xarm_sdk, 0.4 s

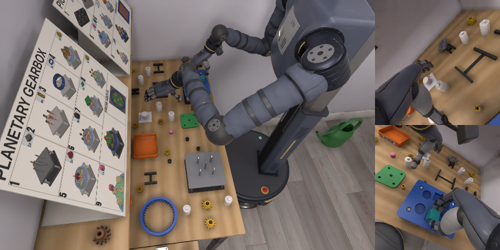R 392 -107 894, -19 13 -97, 97 18 -17, 21, tips 15 27 124, 24 62 126, 7 64 125, -10 42 56, -22 42 51. L 552 38 872, 0 0 -100, -100 0 0, 96, tips 16 30 113, 21 -123 113, 4 -124 115, -12 -124 110, -29 -120 90. Base. Camera 399 740 1710, 3 -56 -83, -99 -10 3
right.set_servo_cartesian([392.3, -107.2, 893.6, -170.2, -9.2, 98.8])
right.set_gripper_position(190)
right.move_thumb(15.0, 26.8, 124.3)
right.move_index(23.7, 62.5, 125.8)
right.move_middle(6.6, 63.9, 124.7)
right.move_ring(-10.4, 42.5, 55.9)
right.move_little(-21.9, 41.6, 50.8)
left.set_servo_cartesian([551.9, 38.3, 871.8, 180.0, 0.3, -89.9])
left.set_gripper_position(850)
left.move_thumb(15.5, 29.8, 112.5)
left.move_index(21.3, -123.3, 112.6)
left.move_middle(4.2, -123.8, 114.6)
left.move_ring(-12.1, -124.0, 110.3)
left.move_little(-28.9, -119.8, 89.6)
base.move(0.0, 0.0, 0.0)

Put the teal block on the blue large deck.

right.set_servo_cartesian([389.5, -104.6, 884.8, -180.1, -0.5, 99.1])
right.set_gripper_position(58)
right.move_thumb(16.8, 44.2, 119.5)
right.move_index(22.1, 51.9, 122.6)
right.move_middle(6.1, 57.2, 122.0)
right.move_ring(-10.6, 42.7, 55.5)
right.move_little(-21.5, 41.6, 50.9)
left.set_servo_cartesian([551.7, 38.5, 872.0, 179.9, 0.2, -89.9])
left.move_thumb(15.5, 29.7, 112.5)
left.move_ring(-12.0, -124.2, 110.2)
left.move_little(-28.6, -119.7, 89.7)
base.move(0.1, 0.0, 0.0)
